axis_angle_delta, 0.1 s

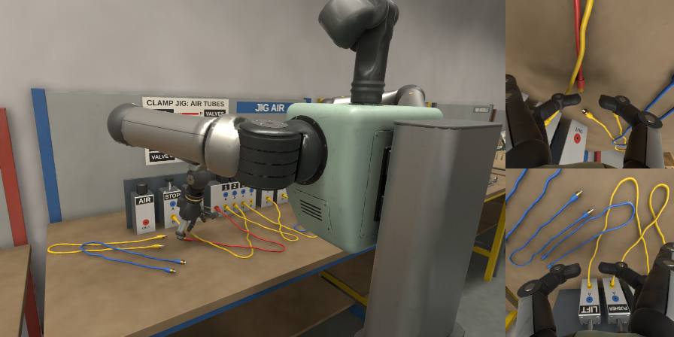R 504 -358 179, 7 0 -100, -1 100 0, 24, tips 0 -22 129, 23 101 130, 0 20 131, -23 101 131. L 583 193 37, 26 10 -96, -65 75 -10, 24, tips 0 22 129, 23 -103 129, 0 -20 130, -23 -102 129. Base. Camera -330 537 527, 80 -55 -25, -55 -83 4

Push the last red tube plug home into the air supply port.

right position: 0.0 -0.1 -0.1; gripper: 2.4; thumb: 0.0 0.0 0.0; index: 0.0 0.2 -0.1; middle: 0.0 0.0 0.0; ring: 0.0 0.2 -0.1
left position: 0.5 -0.7 -1.5; rotation: -0.33 -0.92 -0.22 0.1; gripper: 2.4; thumb: 0.0 -0.1 0.0; index: 0.0 0.0 0.0; middle: 0.0 -0.1 0.0; ring: 0.0 0.0 0.0
base: 0.0 0.0 0.0
